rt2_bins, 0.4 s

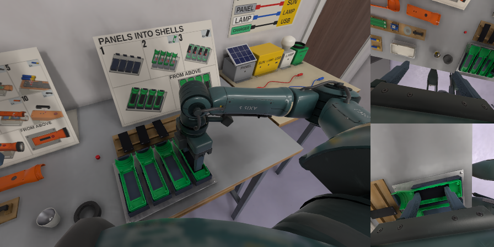R 356 -183 37, 0 0 -100, -100 1 0, 60. L 367 216 244, 0 0 -100, 0 -100 0, 110. Base. Head -26 46. Camera 102 -36 476, 63 -31 -72, -44 -90 0

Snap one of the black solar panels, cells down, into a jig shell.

0 128 129 124 128 127 128 116 128 128 128 128 128 128 0 128 128 128 128 128
